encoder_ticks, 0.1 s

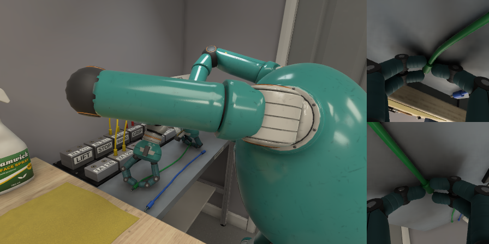R joints 121 39 -113 118 -92 82 -65, 393 -157 855, 13 -49 -86, 95 -19 26, 6, tips 0 -12 129, 12 10 130, -12 13 130. L joints 106 52 -99 118 -98 95 -67, 404 211 855, 5 50 -87, -91 -34 -25, 7, tips 0 13 129, 12 -10 130, -12 -12 130. Torso joints 443. Base. Camera 27 624 1262, 44 -84 -33, -88 -47 3
3424,2491,760,3390,998,2984,1314,6,0,-12,129,12,10,130,-12,13,130,3252,2635,924,3387,927,3134,1288,7,0,13,129,12,-10,130,-12,-12,130,443,0,0,2048

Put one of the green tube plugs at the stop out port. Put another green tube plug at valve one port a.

3428,2492,761,3392,1002,2988,1315,0,0,-4,124,12,2,126,-12,6,127,3256,2636,925,3391,930,3138,1291,0,0,11,128,12,-9,130,-12,-9,129,443,0,0,2048
